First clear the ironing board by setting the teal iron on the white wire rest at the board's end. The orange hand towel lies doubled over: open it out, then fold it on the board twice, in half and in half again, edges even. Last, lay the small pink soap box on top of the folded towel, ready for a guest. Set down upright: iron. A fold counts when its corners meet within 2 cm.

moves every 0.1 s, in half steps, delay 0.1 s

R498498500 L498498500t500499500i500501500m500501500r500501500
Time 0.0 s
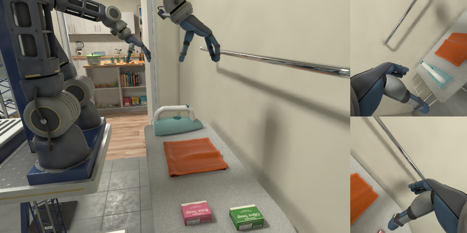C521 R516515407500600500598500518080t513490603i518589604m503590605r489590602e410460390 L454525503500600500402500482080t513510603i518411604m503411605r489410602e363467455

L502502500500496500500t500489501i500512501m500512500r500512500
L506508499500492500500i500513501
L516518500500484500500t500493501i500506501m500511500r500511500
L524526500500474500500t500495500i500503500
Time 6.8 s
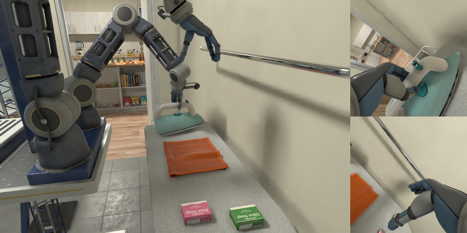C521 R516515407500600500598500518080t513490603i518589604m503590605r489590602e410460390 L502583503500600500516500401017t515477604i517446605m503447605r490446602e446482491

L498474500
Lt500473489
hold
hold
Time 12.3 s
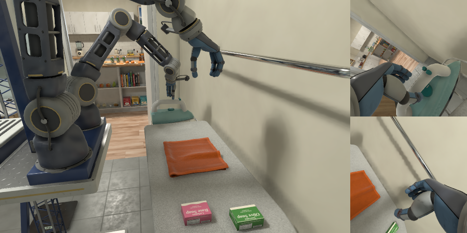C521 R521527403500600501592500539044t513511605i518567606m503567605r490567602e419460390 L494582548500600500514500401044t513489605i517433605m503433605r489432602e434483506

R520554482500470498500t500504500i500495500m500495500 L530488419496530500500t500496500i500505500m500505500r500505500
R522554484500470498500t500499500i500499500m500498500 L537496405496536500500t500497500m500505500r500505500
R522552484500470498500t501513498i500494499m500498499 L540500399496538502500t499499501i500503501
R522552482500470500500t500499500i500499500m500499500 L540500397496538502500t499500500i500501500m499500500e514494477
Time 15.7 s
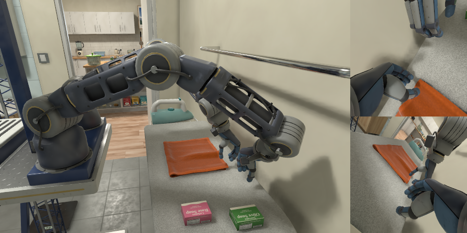C521 R552599382499600505482495598033t512517605i518563605m503563606r490563602e491515370 L547607418479598500402479499024t512479604i517442605m503442605r489442602e481517472

hold
hold
L498506502
L498518502e506518505
L498526504
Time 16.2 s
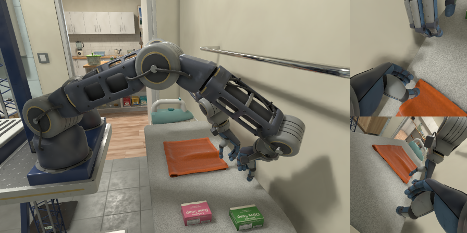C521 R552598383499600505482495598033t512517605i518563605m503563606r490563602e491515371 L547607418479598500402479499024t512479604i517442605m503442605r489442602e481517472

L500530504
L500526502
L498520500
L498514502
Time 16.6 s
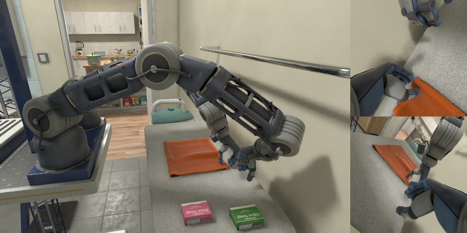C521 R552599382499600505482495598033t512517605i518563605m503563606r490563602e491515371 L547613419479598500402479499024t512479604i517442605m503442605r489442602e482521472

L498510502
L498504500
hold
hold
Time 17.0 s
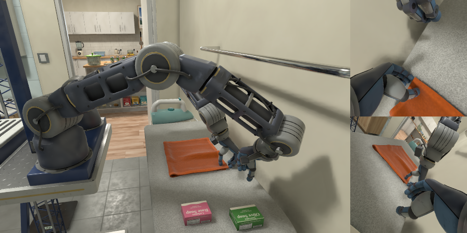C521 R552599382499600505482495598033t512517605i518563605m503563606r490563602e491515371 L547615419480598500402480499023t512479604i517444605m503442605r489442602e483522472

L494502499t500496500i500503500m500504500r500505500
L490502499
L490500501t500496500i500504500m500505500r500505500
L490498501t500496500i500503500m500505500r500505500
L492496499t500497500i500503500m500505500r500505500
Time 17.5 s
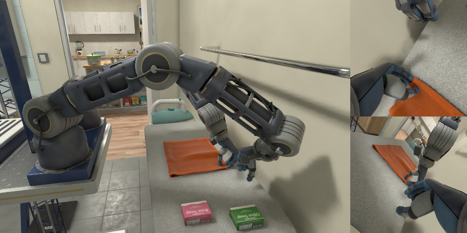C521 R552599382499600505482495598033t512517605i518563605m503563606r490563602e491515371 L546615419479598500402479499016t513475604i517447605m503447605r489447602e482521472

L494494499t500497500i500504500m500505500r500505500
L496494500t500497500m500505500r500505500
L496494500t500497500i500504500m500505500r500505500
L498492500t500496500i500504500m500505500r500505500
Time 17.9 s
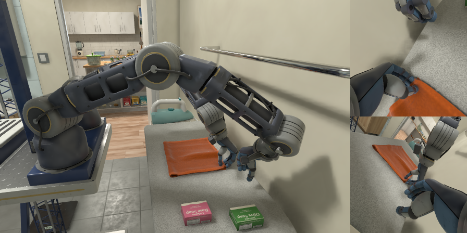C521 R552599382499600505482495598033t512517605i518563605m503563606r490563602e491515371 L545615419479598500402479499008t513472604i517451605m503452606r489453602e482521472

L498490502t500495500i500504500m500506499r500506500
L492488503t500494500i500505500m500507499r500506500
L482484502t500493500i500505500m500508499r500505500
L474476503t499498499i500506499m501508499
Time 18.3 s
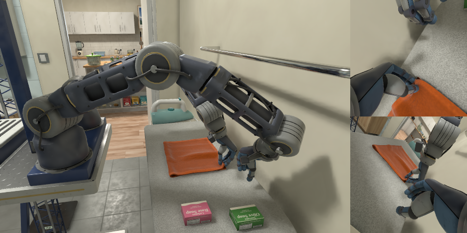C521 R552599382499600505482495598033t512517605i518563605m503563606r490563602e491515371 L545613419479598500402479499005t514471605i517453606m503455607r489459603e481519472

L467468505i500507498
L465466507t499493498i500504499m501504498e482468518
L465468505t499486496i500505498m500504497
L471474505t499481495i499507497m500505497
